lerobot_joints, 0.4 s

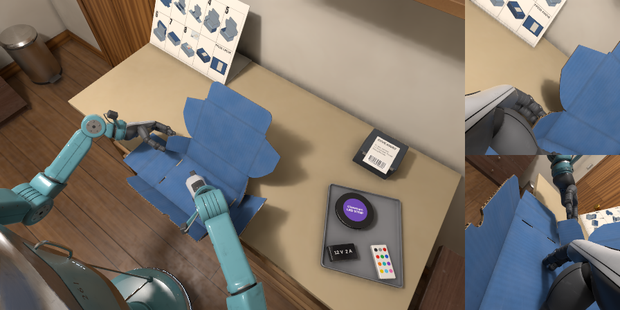R joints 53 27 -63 100 51 -59 -7, 481 -23 14, 10 -1 -99, 40 92 3, 96, tips 15 -13 123, 21 106 124, 4 107 125. L joints 18 14 3 98 60 -66 52, 541 161 70, 10 -96 -26, -88 -21 43, 53, tips 15 -13 125, 21 -82 125, 4 -81 125. Torso joints 290. Base. Camera 293 -287 833, 39 29 -87, 61 -79 1
{"right_j1.pos": 53.5, "right_j2.pos": 27.2, "right_j3.pos": -63.2, "right_j4.pos": 100.4, "right_j5.pos": 50.9, "right_j6.pos": -59.2, "right_j7.pos": -7.0, "right_grip.pos": 100, "right_thumb_x.pos": 15.3, "right_thumb_y.pos": -13.3, "right_thumb_z.pos": 122.6, "right_index_x.pos": 21.4, "right_index_y.pos": 105.6, "right_index_z.pos": 124.1, "right_middle_x.pos": 4.3, "right_middle_y.pos": 107.1, "right_middle_z.pos": 125.0, "left_j1.pos": 18.4, "left_j2.pos": 14.3, "left_j3.pos": 3.1, "left_j4.pos": 98.2, "left_j5.pos": 59.9, "left_j6.pos": -65.7, "left_j7.pos": 52.3, "left_grip.pos": 55, "left_thumb_x.pos": 14.7, "left_thumb_y.pos": -13.1, "left_thumb_z.pos": 124.6, "left_index_x.pos": 20.9, "left_index_y.pos": -81.8, "left_index_z.pos": 125.2, "left_middle_x.pos": 4.4, "left_middle_y.pos": -80.6, "left_middle_z.pos": 125.2, "t1.pos": 290.4, "forward.pos": 0.0, "left.pos": 0.0, "turn_left.pos": 0.0}

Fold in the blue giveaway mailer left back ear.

{"right_j1.pos": 52.3, "right_j2.pos": 27.6, "right_j3.pos": -63.3, "right_j4.pos": 99.6, "right_j5.pos": 51.0, "right_j6.pos": -57.2, "right_j7.pos": -8.0, "right_grip.pos": 93, "right_thumb_x.pos": 17.1, "right_thumb_y.pos": -6.1, "right_thumb_z.pos": 124.7, "right_index_x.pos": 21.3, "right_index_y.pos": 106.0, "right_index_z.pos": 124.7, "right_middle_x.pos": 3.3, "right_middle_y.pos": 105.1, "right_middle_z.pos": 125.1, "left_j1.pos": 19.4, "left_j2.pos": 12.6, "left_j3.pos": 0.1, "left_j4.pos": 96.2, "left_j5.pos": 66.0, "left_j6.pos": -62.9, "left_j7.pos": 43.7, "left_grip.pos": 54, "left_thumb_x.pos": 14.8, "left_thumb_y.pos": -12.9, "left_thumb_z.pos": 124.6, "left_index_x.pos": 21.0, "left_index_y.pos": -79.8, "left_index_z.pos": 125.1, "left_middle_x.pos": 4.4, "left_middle_y.pos": -80.2, "left_middle_z.pos": 125.2, "t1.pos": 290.4, "forward.pos": -0.2, "left.pos": 0.0, "turn_left.pos": 0.0}
